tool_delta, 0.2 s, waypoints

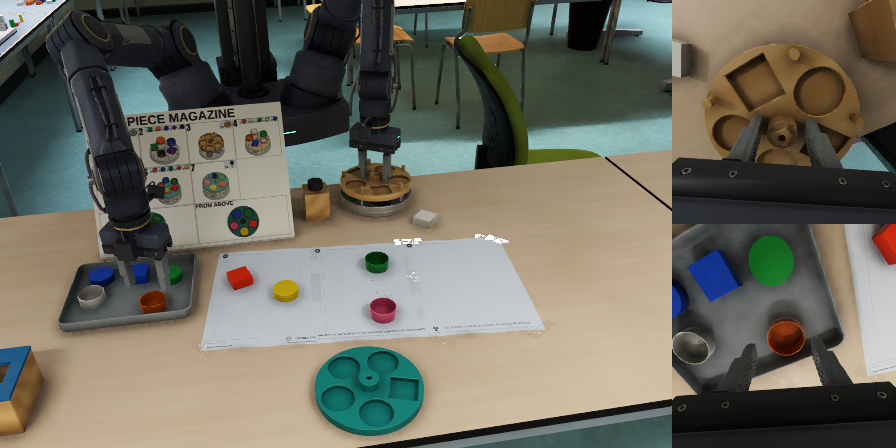R -370 656 864, 0 100 0, 98 0 -19, 59. L 73 652 1257, 0 100 0, -91 0 41, 46. Base. Camera 722, -2 53 85, 100 3 0

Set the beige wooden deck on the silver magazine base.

R500500500 L500500499500500500503 B500500500
